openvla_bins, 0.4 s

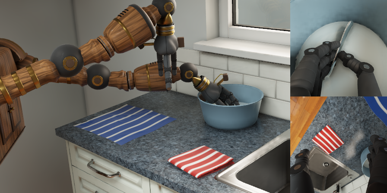R 75 -61 1471, 7 94 34, 2 -34 94, 126, tips 0 -75 145, 23 74 147, 0 74 147, -23 74 147. L 343 48 1773, 77 60 21, -20 53 -82, 0, tips 0 7 144, 23 -6 146, 0 -6 146, -23 -2 145. Camera 718, -8 -94 -34

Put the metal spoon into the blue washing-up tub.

129 129 126 128 129 128 255 128 128 128 128 128 128 128 128 128 128 128 128 130 129 125 128 128 128 0 128 128 128 128 128 128 128 128 128 128 128 128
